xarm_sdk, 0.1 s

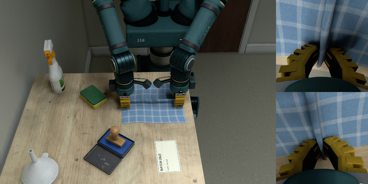R 590 -183 12, 0 0 -100, 100 2 0, 5. L 584 19 13, 1 0 -100, -100 -3 -1, 13. Camera 1406 -123 866, -71 -1 -70, 0 100 -2
right.set_servo_cartesian([590.2, -182.8, 12.4, -179.9, 0.0, 91.4])
right.set_gripper_position(49)
left.set_servo_cartesian([584.1, 19.3, 12.9, -179.7, -0.1, -88.5])
left.set_gripper_position(131)

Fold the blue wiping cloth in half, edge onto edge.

right.set_servo_cartesian([590.2, -182.6, 10.0, -179.7, -0.1, 91.4])
right.set_gripper_position(58)
left.set_servo_cartesian([584.1, 19.3, 9.9, -179.7, -0.1, -88.5])
left.set_gripper_position(66)
